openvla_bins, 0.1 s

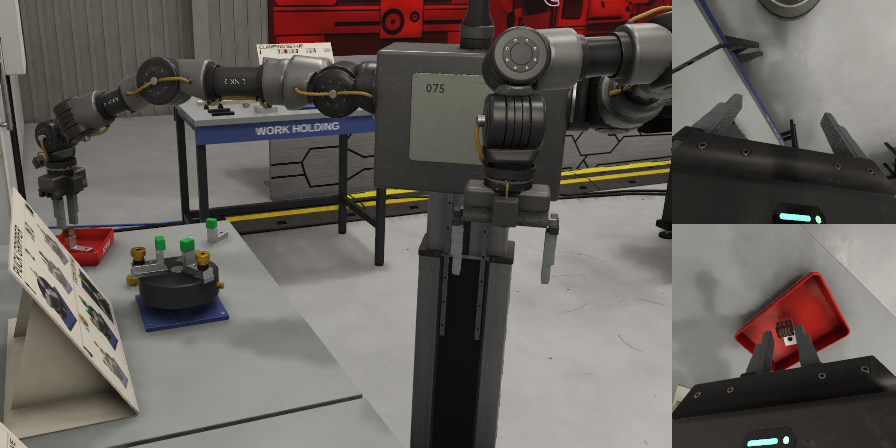R -633 -6 1738, -1 95 33, 36 -30 88, 30. L 230 63 1029, -1 94 33, 97 9 -23, 110. Base. Camera 651, 1 -94 -33

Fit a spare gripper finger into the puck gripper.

137 121 128 128 128 128 70 128 128 128 128 128 128 255 128 128 128
